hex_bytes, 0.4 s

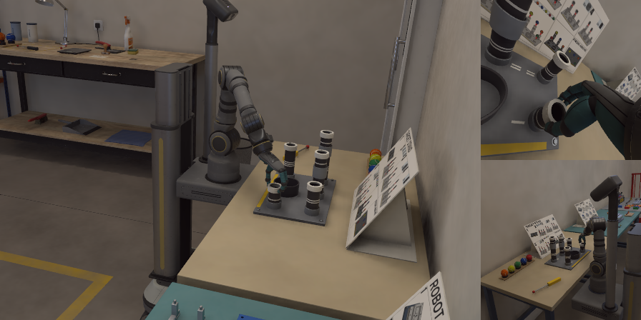R 144 621 1401, 1 100 0, 68 0 -73, 41, tips 13 13 104, 19 66 105, 3 66 105. Base. Camera 701, 2 36 93, 100 -5 0

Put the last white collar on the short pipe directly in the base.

8037F9840800800800AEE7FD7F28027FF81580580581380D800800800
